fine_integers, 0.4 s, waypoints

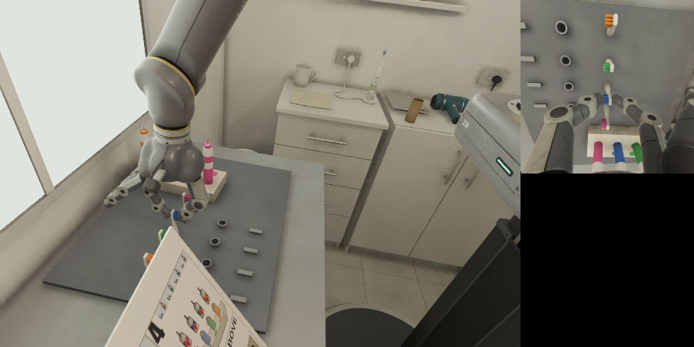R 644 33 90, 5 0 -100, 100 1 5, 12, tips 0 -19 176, 30 125 157, 0 17 179, -30 125 157. Base. Camera 429 451 523, 9 -81 -58, -98 -18 10
64414,3277,8973,21883,22006,586,1188,0,-1863,17632,3034,12468,15667,0,1655,17881,-3034,12482,15692,0,0,0

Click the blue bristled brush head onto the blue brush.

64414,3277,9373,21838,22022,570,0,0,180,16588,3034,11551,16376,0,-1476,16200,-3034,11682,16392,0,0,4
